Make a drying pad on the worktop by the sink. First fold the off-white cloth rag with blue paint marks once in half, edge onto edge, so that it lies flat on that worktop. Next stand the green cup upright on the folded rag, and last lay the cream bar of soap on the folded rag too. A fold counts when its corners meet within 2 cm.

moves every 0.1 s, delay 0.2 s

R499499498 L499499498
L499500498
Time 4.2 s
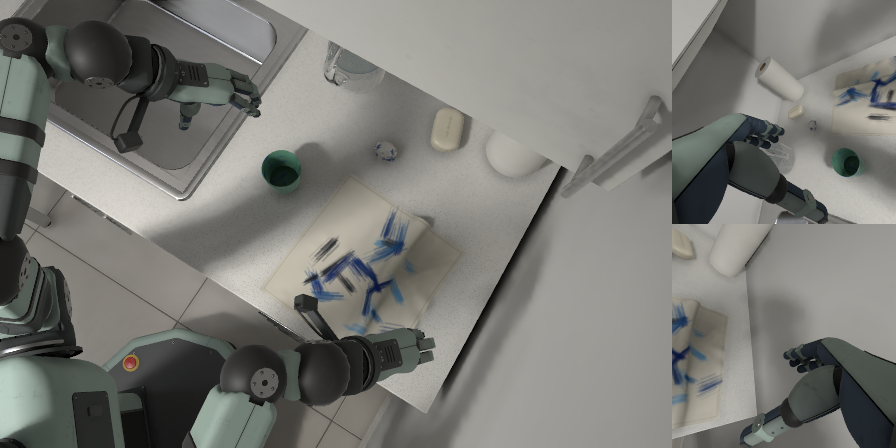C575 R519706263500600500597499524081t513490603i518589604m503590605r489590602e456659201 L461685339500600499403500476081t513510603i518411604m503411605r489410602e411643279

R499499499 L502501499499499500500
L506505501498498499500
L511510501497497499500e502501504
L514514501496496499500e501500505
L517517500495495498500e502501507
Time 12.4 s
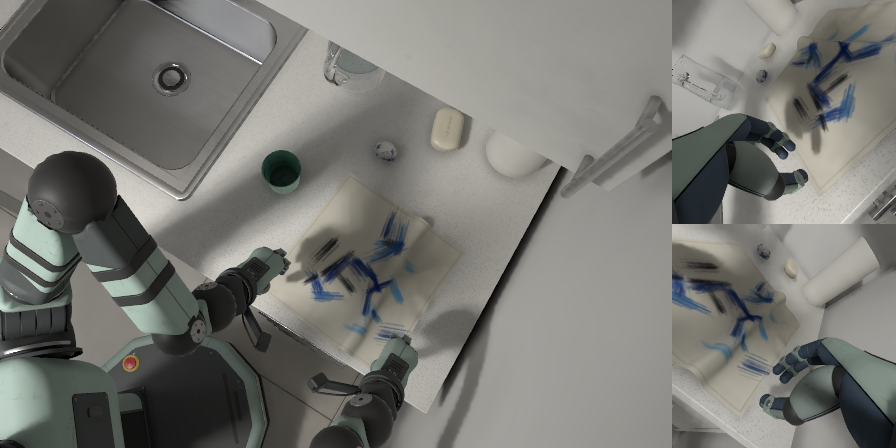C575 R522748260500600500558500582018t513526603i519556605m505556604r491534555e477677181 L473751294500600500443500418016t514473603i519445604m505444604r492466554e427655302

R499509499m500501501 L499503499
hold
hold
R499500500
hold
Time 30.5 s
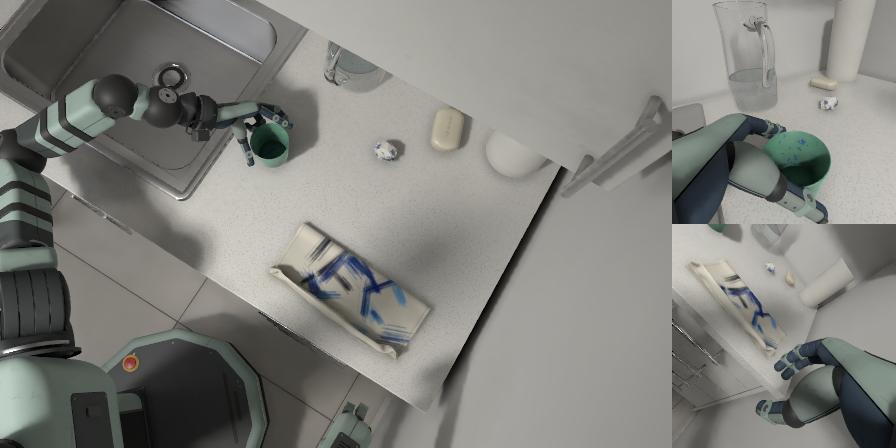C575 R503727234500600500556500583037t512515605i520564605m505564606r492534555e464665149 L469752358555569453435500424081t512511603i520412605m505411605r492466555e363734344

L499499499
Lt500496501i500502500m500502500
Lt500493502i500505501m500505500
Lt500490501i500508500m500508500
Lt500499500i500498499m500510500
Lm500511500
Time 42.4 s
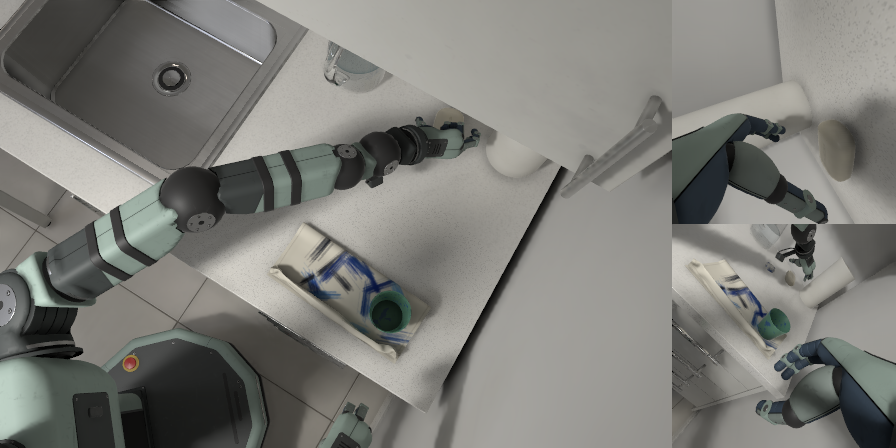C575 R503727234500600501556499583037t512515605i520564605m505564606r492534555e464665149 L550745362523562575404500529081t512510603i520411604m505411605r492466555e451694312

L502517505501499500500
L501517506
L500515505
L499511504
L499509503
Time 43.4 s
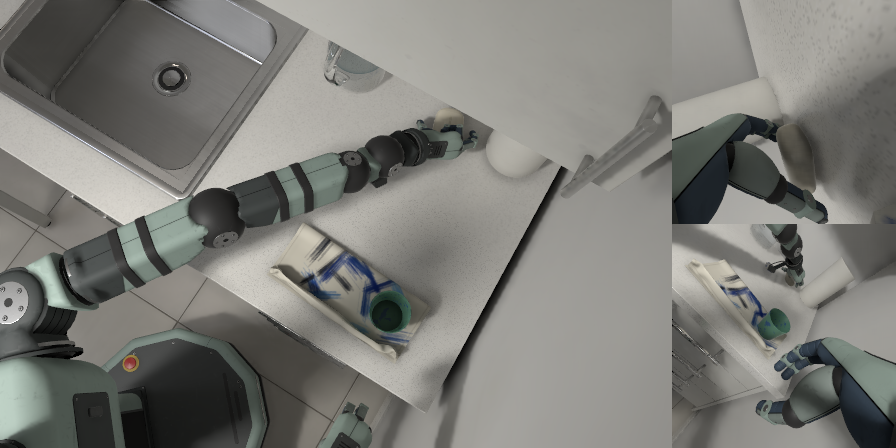C575 R503727234500600501556499583037t512515605i520564605m505564606r492534555e464665149 L552759367522561576404499528081t512510603i520411604m505411605r492466555e454713310

Lt500497501i500503501m500503500
Lt500494501i500507501m500507500
Lt500491501i500510501m500510500
Lt500489501i500510500m500511500
Lt500489500i500510500m500511500
Lt500489500i500510500m500511500
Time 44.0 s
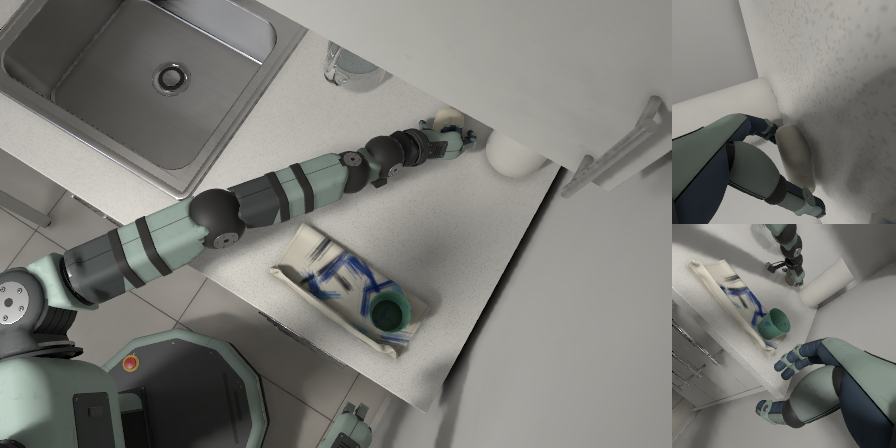C575 R503727234500600501556499583037t512515605i520564605m505564606r492534555e464665149 L552759367522561576404500528075t513505605i520418606m505417605r492466555e454712310

Lt500490500i500511500m500511500
Lt500490500i500509500m500505500
Lt501500500i500499500m500500499
Lt501494500i499501500m500501500
Lt501489499i499504499m500504499r500500497
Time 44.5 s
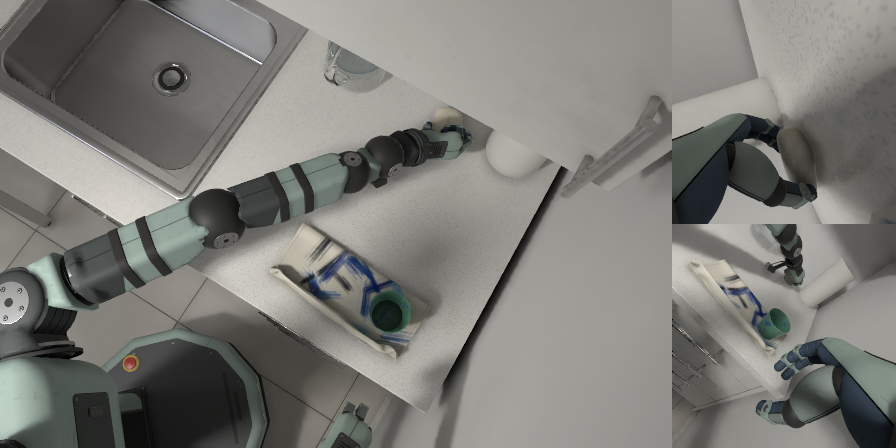C575 R503727234500600501556499583037t512515605i520564605m505564606r492534555e464665149 L552759367522561576404500528051t512494605i520429606m505431605r492466555e454712310

Lt501485499i499507499m500506499
hold
Lt501486499i499509500m500507499r500500498
Lr500500498
Lr500500498
Lr500500498
hold
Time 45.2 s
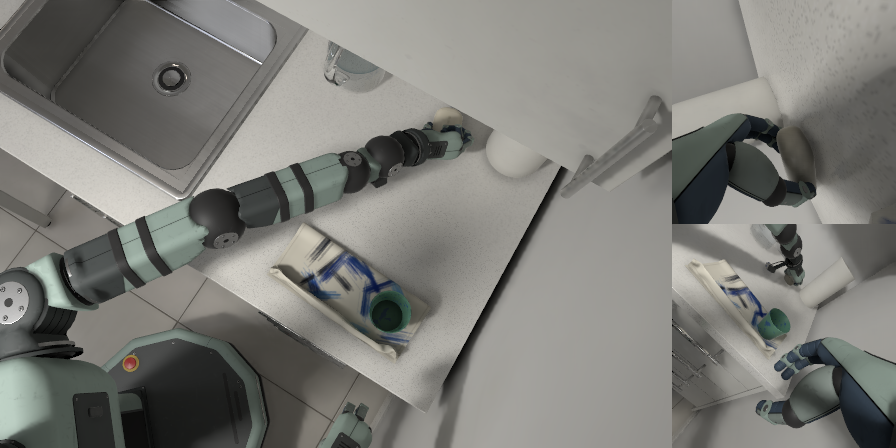C575 R503727234500600501556499583037t512515605i520564605m505564606r492534555e464665149 L552759367522561576404500528049t513492605i520430606m505432605r492466550e454712310

Lr500500498
L496499499
hold
Lr500499499
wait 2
L495493498
L493486497t500486498i500507499r499499499
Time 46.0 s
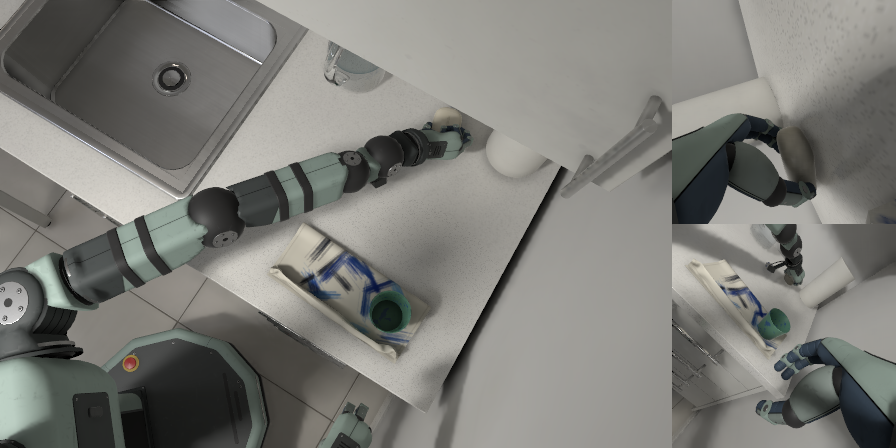C575 R503727234500600501556499583037t512515605i520564605m505564606r492534555e464665149 L552759367522561576404500528049t513492605i520430606m505432605r492465548e454712311

L492478496
L490476494
L485477487e488466507
L480482479e484462507
L475489472
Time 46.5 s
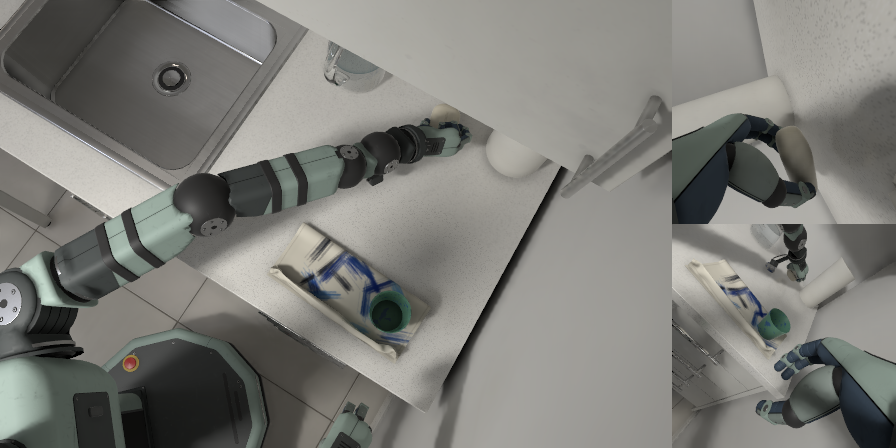C575 R503727234500600500556500583037t512515605i520564605m505564606r492534555e464665149 L550751366522561576404500528049t512492604i521430605m505432605r491464547e452699312

L472496467
L471499464
L472499463499499500500
L472499463
L472499463
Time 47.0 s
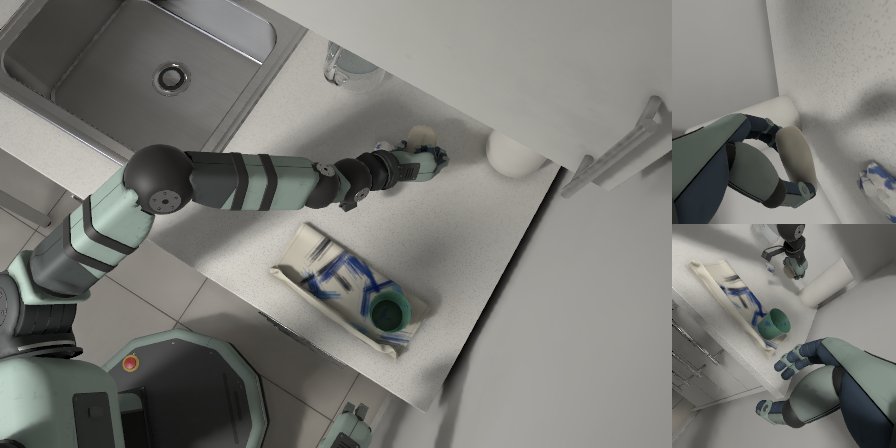C575 R503727234500600501556500583037t512515605i520564605m505564606r492534555e464665149 L535746348522561576404500528049t512492604i521430605m505432605r491464547e440675314

L471499463
L471500464
L472500465e496489490
L472499464
L472499464
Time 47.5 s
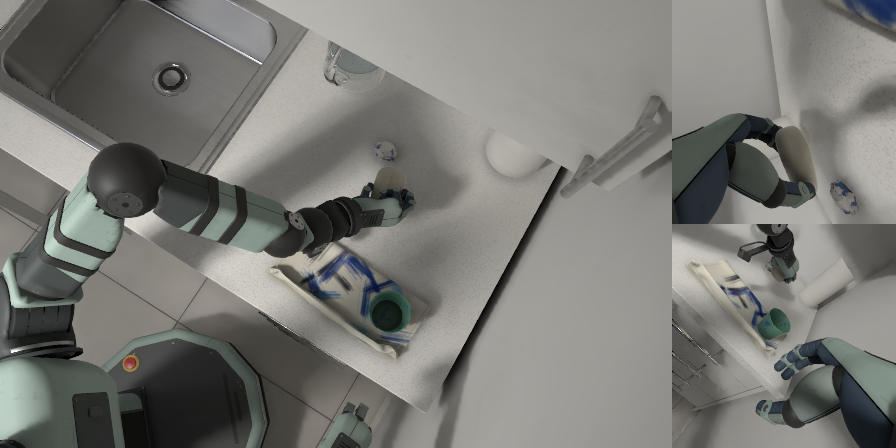C575 R503727234500600501556499583037t512515605i520564605m505564606r492534555e464665149 L520746328522562576404501528049t512492604i521430605m505432605r491464547e435666309

L472499464
L471499464
L472500465
L475505469
L480510474t502486499i499508500
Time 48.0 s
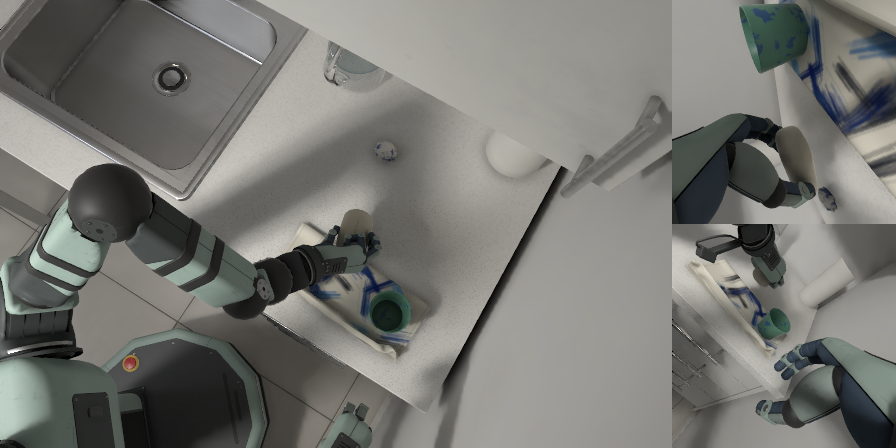C575 R503727233500600501556500583037t512515605i520564605m505564606r492534555e464665149 L505746308523562575404501528049t512492604i521430605m505432605r491464547e435659296

L487517483
L493521491
L496518497
L498512499
L498507500
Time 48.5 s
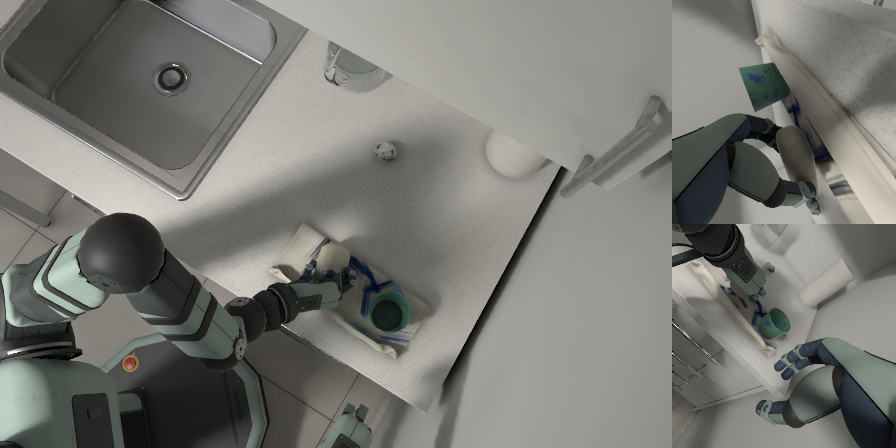C575 R503727233500600501556499583037t512515605i520564605m505564606r492534555e464665149 L498753297522562575404500528049t513492604i521429605m505432605r491464547e440662286

L498504500
hold
L499500500
hold
Lt499486499
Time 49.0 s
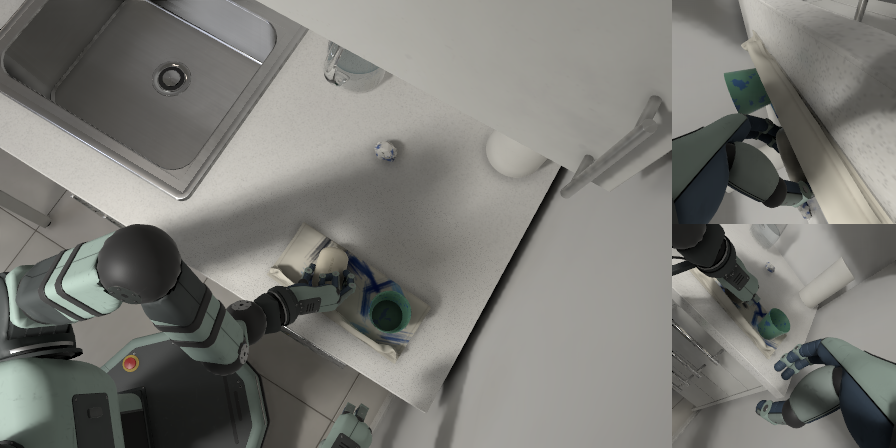C575 R503727233500600501556499583037t512515605i520564605m505564606r492534555e464665149 L498757297522562575404500528049t513492604i521429605m505432605r491464547e443665284

hold
hold
L500499500
L501499501
hold
hold
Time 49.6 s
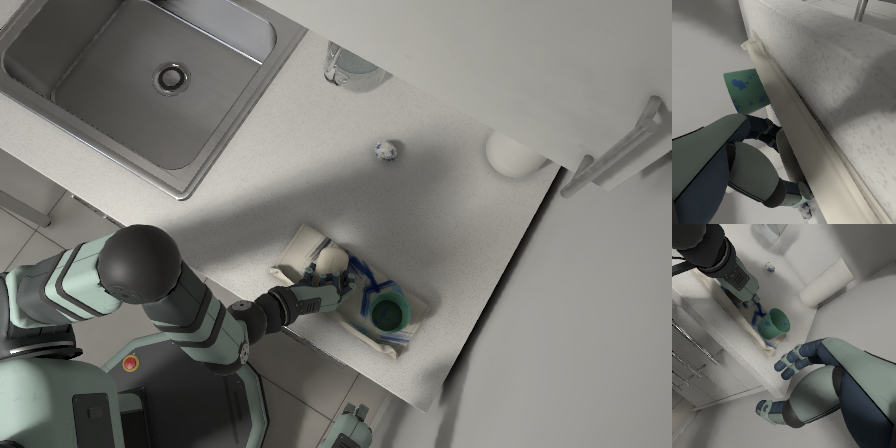C575 R503727233500600501556499583037t512515605i520564605m505564606r492534555e464665149 L498757297522562575404500528049t512492604i520430605m505432605r491464547e443665284

hold
L498501499
L498502499
L498501499t502486499
Lt502489499i499506499m500505499
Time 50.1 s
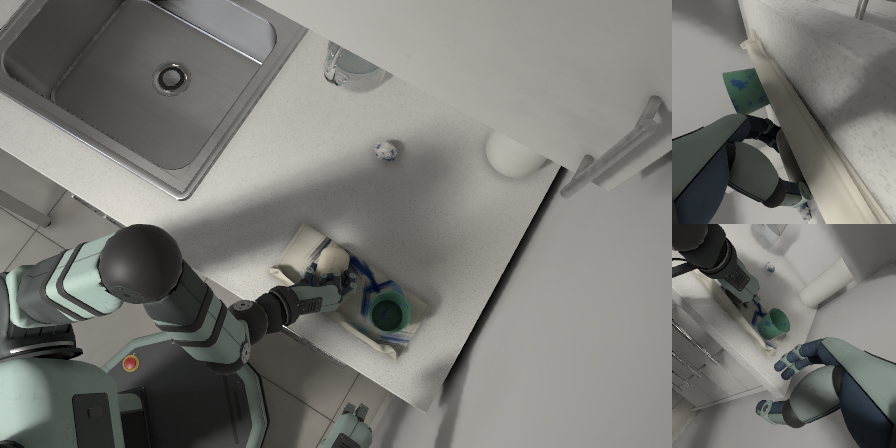C575 R503727233500600501556499583037t512515605i520564605m505564606r492534555e464665149 L498758297522562575404500528049t512492604i520430605m505432605r491464547e444665284

Lt501496500i500502500m500502500
Lt499500500i500499500m500499500
Lt499501500
Li500499500m500499500
Lt500501500m500499500
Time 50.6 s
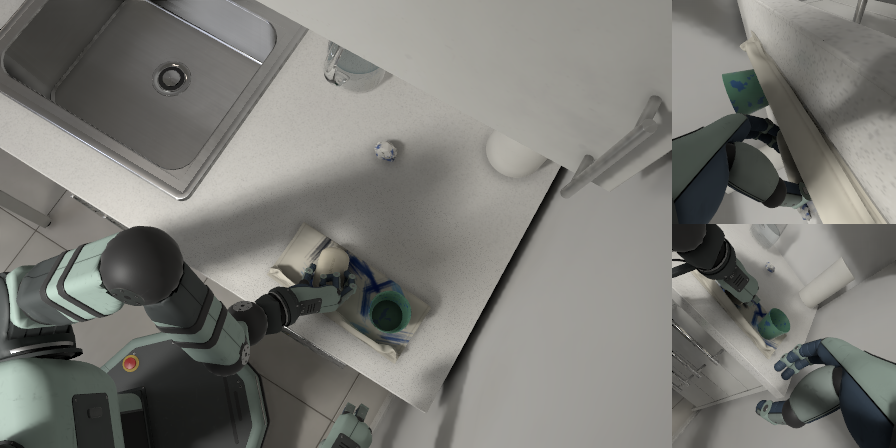C575 R503727233500600501556499583037t512515605i520564605m505564606r492534555e464665149 L498758297522562575404500528052t512493604i521428605m505431605r491464547e444665283

Lt500503500i500497500m500496500
Lt500506500i500494500m500491500r500501502
Lt501509500i500491500m501486500r501502505
Lm500491500r501502506
Lt501504500i499497500m500496500
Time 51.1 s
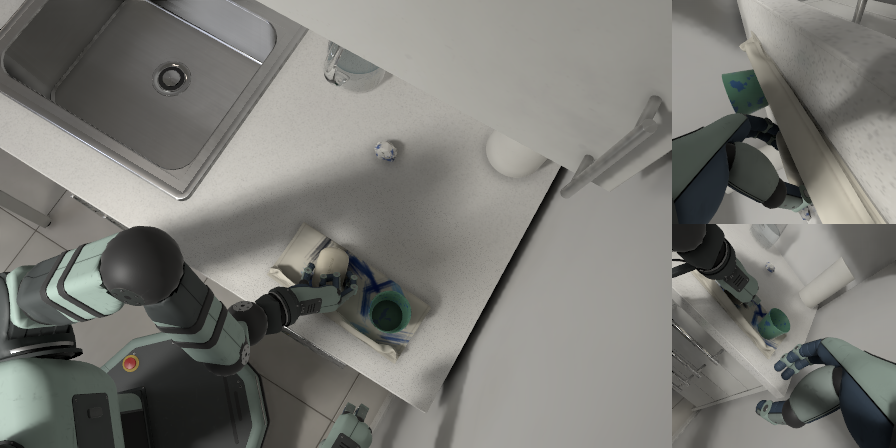C575 R503727233500600501556499583037t512515605i520564605m505564606r492534555e464665149 L498758297522562575404500528065t512499605i521422606m505422605r491465549e444665284

Lr500500504
hold
hold
L499498500
L498493498
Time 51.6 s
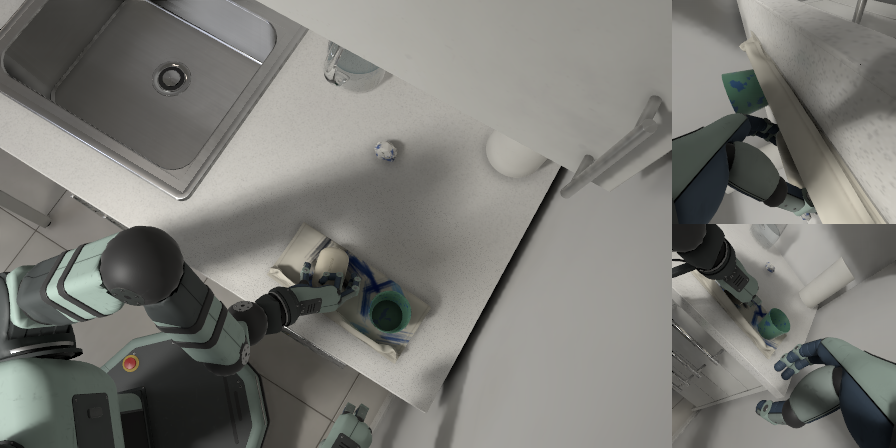C575 R503727233500600501556499583037t512515605i520564605m505564606r492534555e464665149 L498758297522562575404500528073t513504605i520419606m505418605r492466555e444665284

L497486494e493492502
L496479491e488488501
L494475490e484485499
L493472491
L492470492t500502500i500497500m500498500
